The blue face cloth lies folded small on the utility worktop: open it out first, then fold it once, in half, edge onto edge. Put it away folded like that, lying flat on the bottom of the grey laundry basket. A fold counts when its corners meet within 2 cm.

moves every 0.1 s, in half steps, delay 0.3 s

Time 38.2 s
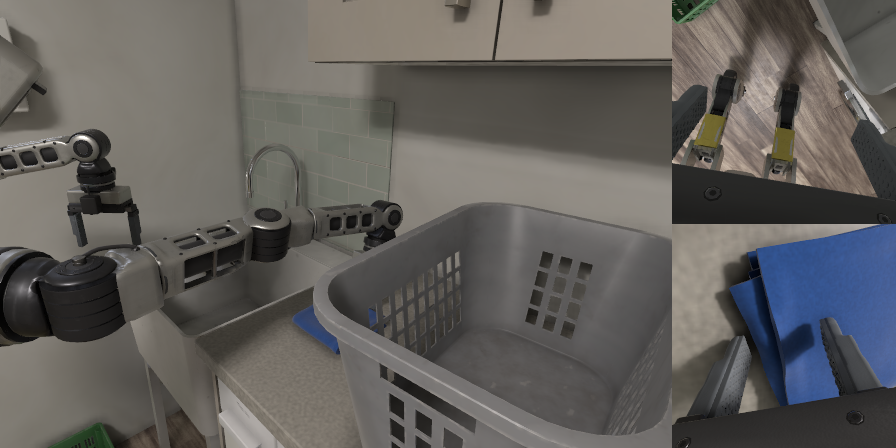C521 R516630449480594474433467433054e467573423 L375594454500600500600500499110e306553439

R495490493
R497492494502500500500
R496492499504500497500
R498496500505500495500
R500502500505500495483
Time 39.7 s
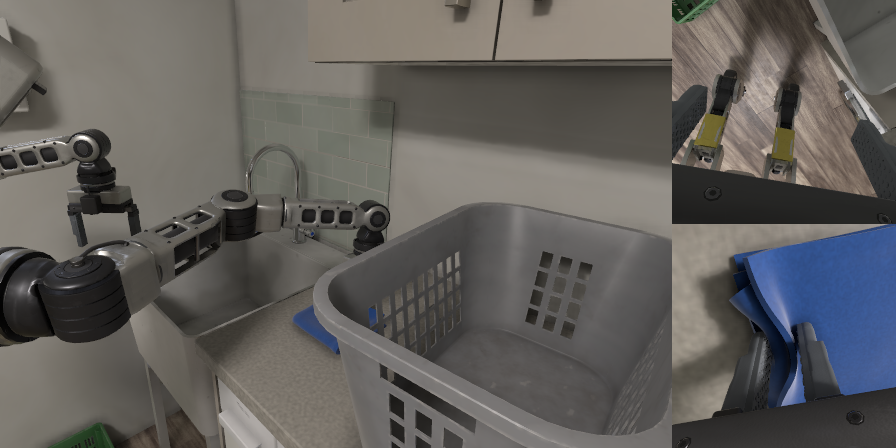C521 R514629447490598485431482429022e451567433 L375594454500600500600500499110e306553439

R500500500500500500494
R500500500500500500494
hold
hold
hold
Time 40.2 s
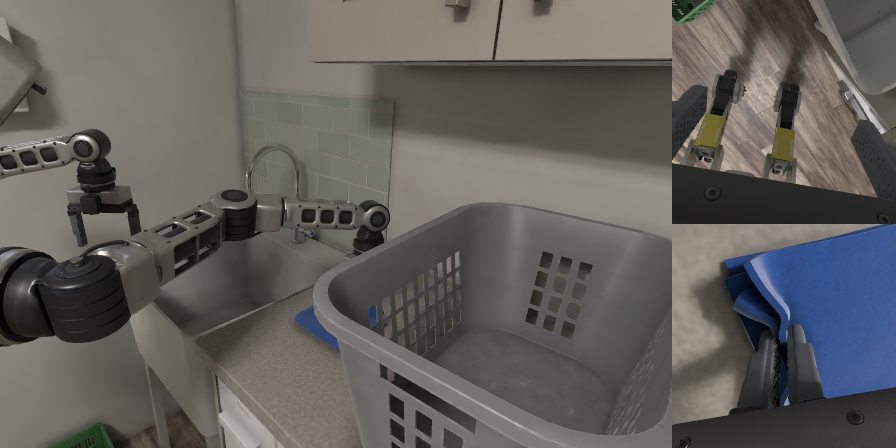C521 R514629447490598485431483429008e451567433 L375594454500600500600500499110e306553439

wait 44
R490466488502502500500e485470505
R475434476
R461424466
R456434459502502498500
R450446452
R445456447502500500500
R441468444
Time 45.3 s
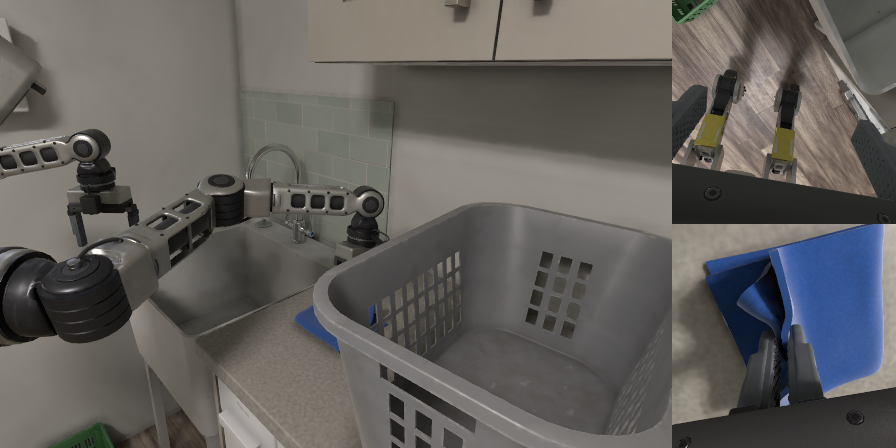C521 R508616441491599487431484430008e440557435 L375594454500600500600500499110e306553439

R438480440500502500500
R436494439500502500500
R436504439
R438516438502500500500
R438526442e455494496
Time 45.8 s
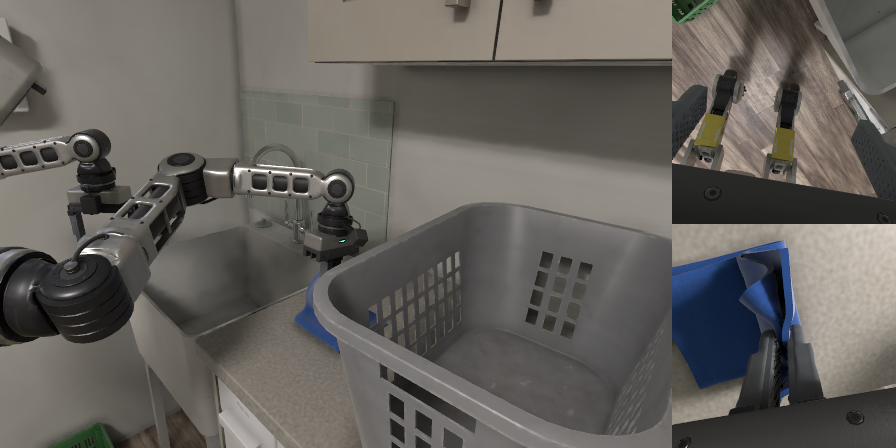C521 R492607426492599489430487430008e423550436 L375594454500600500600500499110e306553439

R443536447500502500500
R453544456500502500500
R463550464
R470554471502500500500
R473556473502502500500
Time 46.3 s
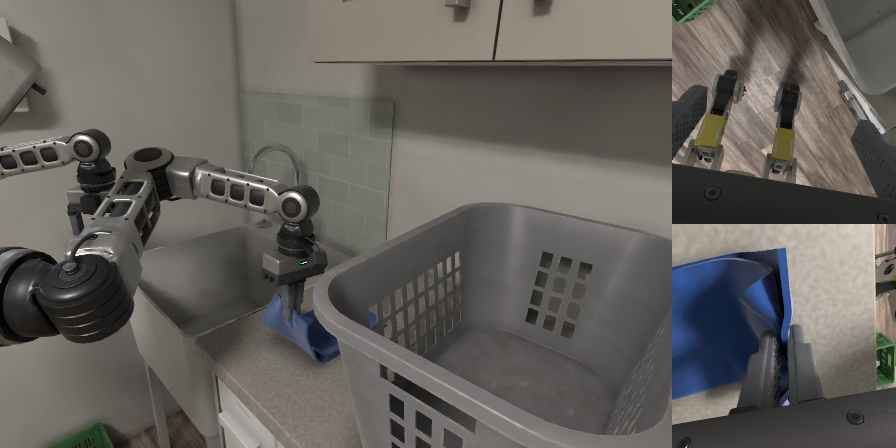C521 R476614411492599491429488431008e411550436 L375594454500600500600500499110e306553439

R473552474502502500507
R478532480
R485508486500500500514
R488498488
R490488492
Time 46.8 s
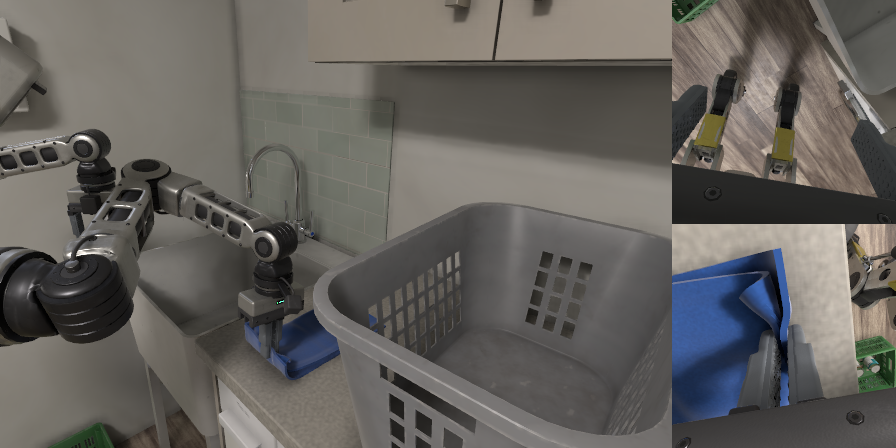C521 R468628403493599493428490431015e409555437 L375594454500600500600500499110e306553439

R500456500
R507430507
R507448505
R502480502
hold
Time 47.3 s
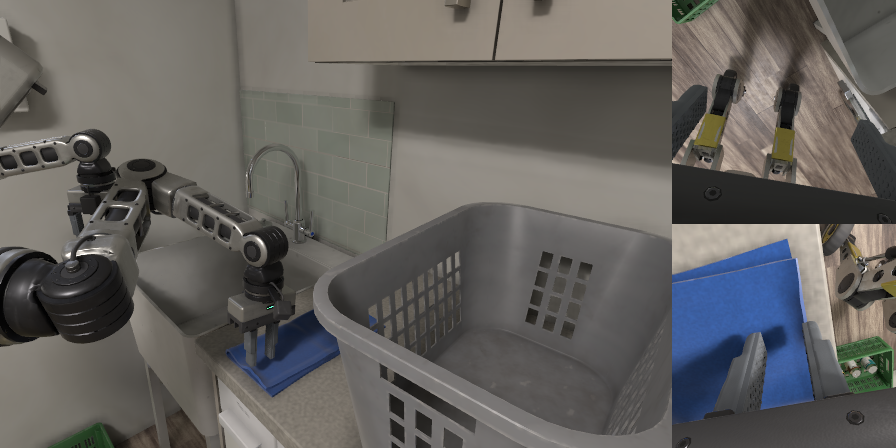C521 R467622402493599493428490431029e407551436 L375594454500600500600500499110e306553439

hold
R518502511502486500500
R537504522502472500500
R544504527502466498500
R542502527502464498500e524490500
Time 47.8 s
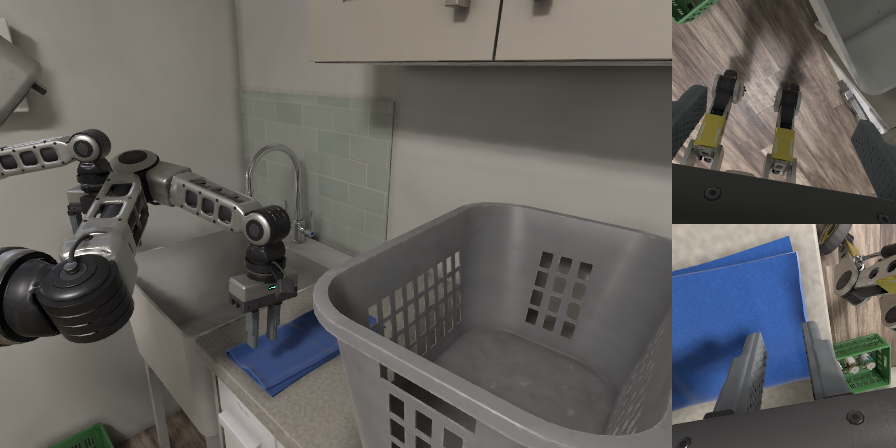C521 R467617402493599493429490430029e408550436 L375594454500600500600500499110e306553439

R541502525504464497500
R544502527504466497503
R544502527504466497500
R541502525504466497500
R541502525504466497500
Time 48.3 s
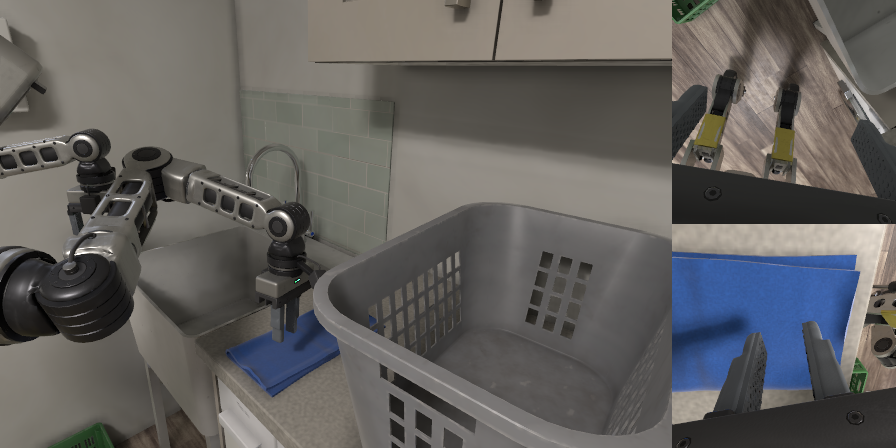C521 R479618409496600493455492411030e415548436 L375594454500600500600500499110e306553439

R542502527502466498500
R544502527502466498500
R543504525504464497500
R541504525504466497500
R542502527504466497500
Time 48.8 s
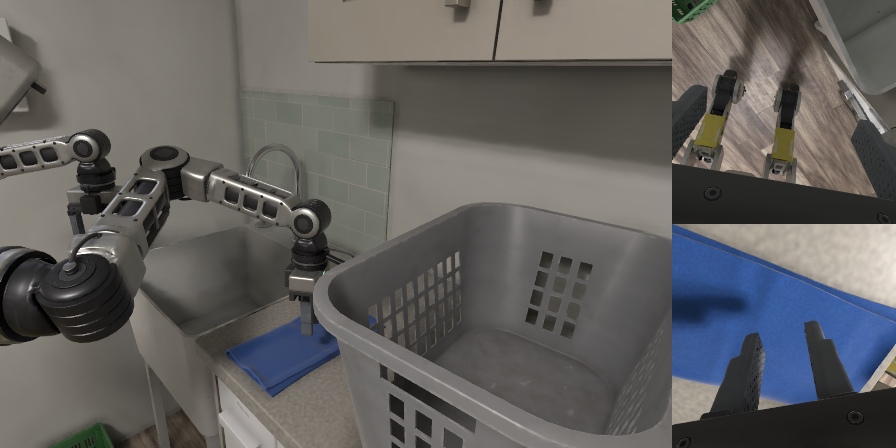C521 R490618416500600495485495401032e423548436 L375594454500600500600500499110e306553439

R542502527502466498500
R541502525502466498500
R541502525504466499500
R542502527504466499500
R542502527504466497500
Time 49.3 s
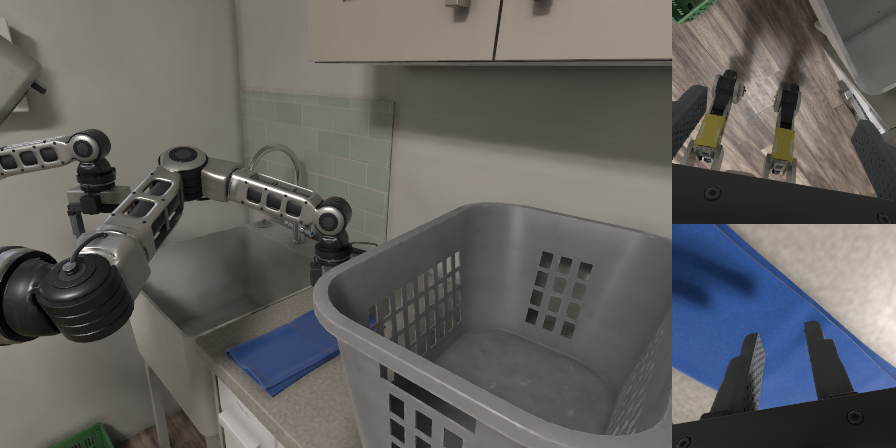C521 R502619423503600498518497402032e431548435 L375594454500600500600500499110e306553439

R541504525504466497500
R542502527504466497500
R542502527504466497500
R542502527504466497500
R537502524502468498500
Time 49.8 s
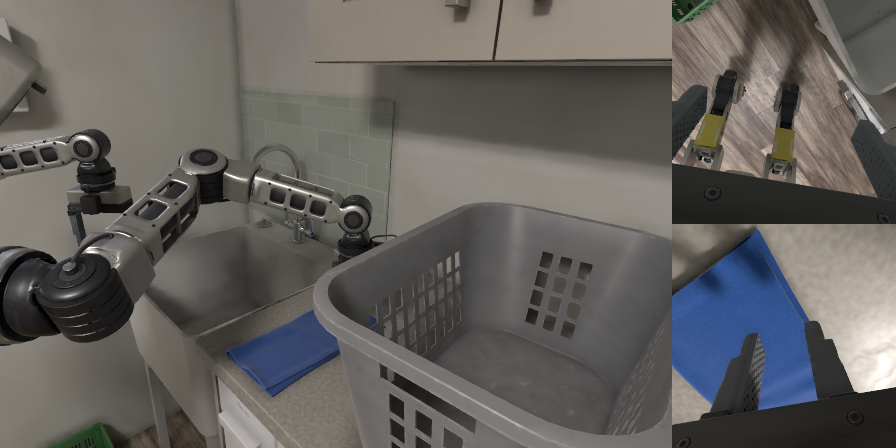C521 R513620430504600502548499412032e441549433 L375594454500600500600500499110e306553439

R523502514502480498500
hold
hold
R500498502500500500500
hold
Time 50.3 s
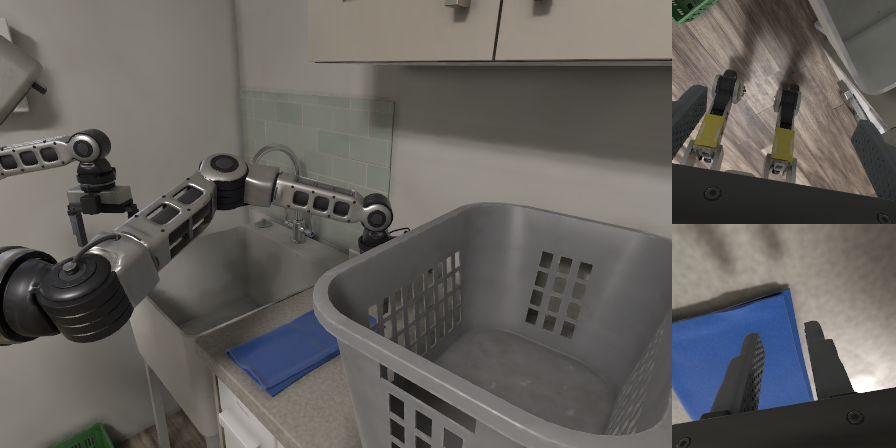C521 R522620436505600504569500427032e448550431 L375594454500600500600500499110e306553439

hold
R497526496500500498500
R497548496497500496500
R498546498
R498534498
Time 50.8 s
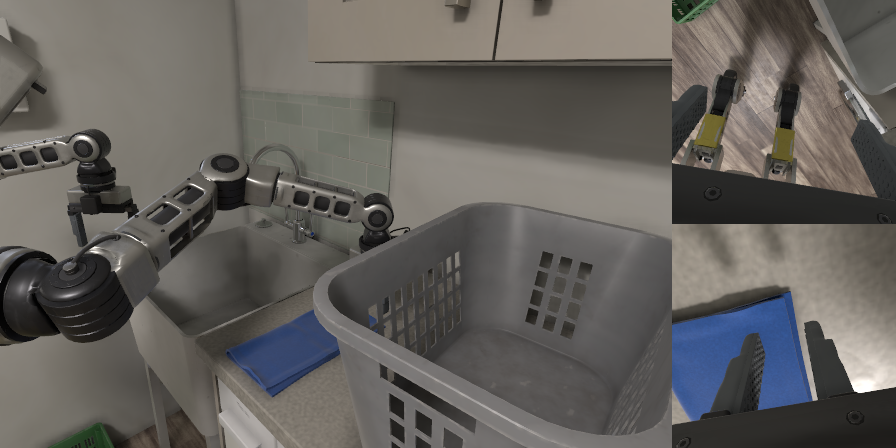C521 R522620436505600505569500427032e448551431 L375594454500600500600500499110e306553439

R500526498
R500522500500500500489
R497514505
R493506507500500500479
R491502508
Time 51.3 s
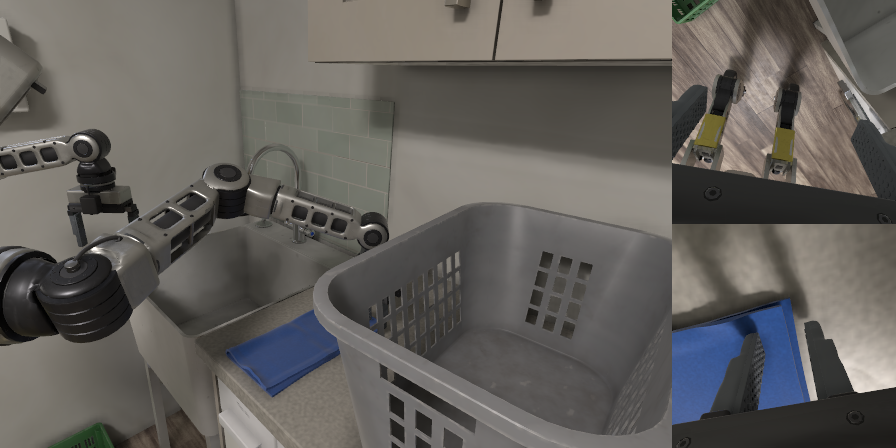C521 R521631436507600503569498427032e448556432 L375594454500600500600500499110e306553439

R493502507500500500476
R493502507
R493504507
R495504507
hold
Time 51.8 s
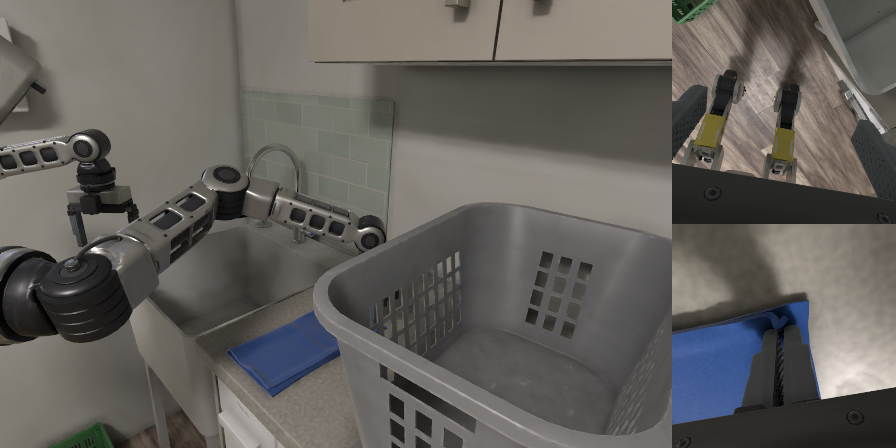C521 R520632437507600504569498427003e447556433 L375594454500600500600500499110e306553439

hold
hold
R486470515505500503500
R473436529509500506500
R461424542509498504500
